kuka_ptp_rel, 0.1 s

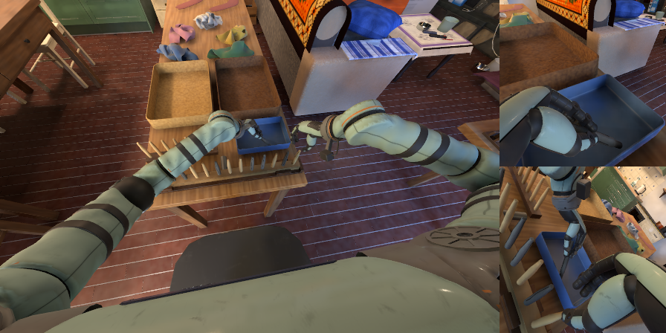R joints 26 72 -25 137 74 -79 59, 405 -227 165, 0 0 -100, 90 45 0, 26, tips 13 20 104, 20 59 106, 5 58 105. L joints 54 11 -48 74 55 -58 82, 528 -129 70, -22 -63 -74, -98 14 17, 3, tips 13 -33 104, 20 -43 105, 6 -52 106. Torso joints 230. Base. Camera 135 -14 594, 45 -9 -89, -16 -99 2

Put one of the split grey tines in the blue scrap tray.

R: GRIP(25.9)
L: GRIP(5.1)
L: SET_index({index_x 0.1, index_y -2.3, index_z -0.1})
